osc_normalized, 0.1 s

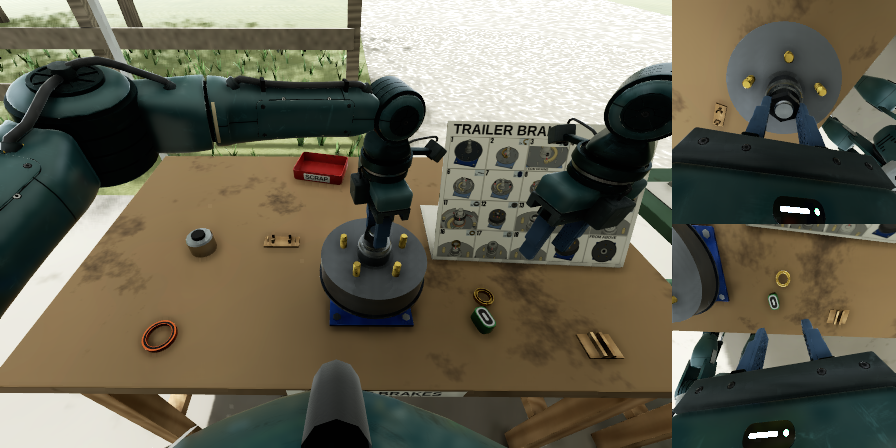R 404 -306 1012, 0 0 -100, 26 -97 0, 48. L 464 -67 979, 0 0 -100, -98 -19 0, 35. Base. Head 0 44. Camera 111 0 1338, 72 0 -70, 0 -100 0

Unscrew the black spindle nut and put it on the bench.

[0.000, 0.000, 0.000, 0.000, 0.000, 0.000, 0.13, 0.000, 0.000, 0.004, 0.000, 0.006, 0.334, 0.54, 0.000, 0.000, 0.000, 0.000, 0.000]
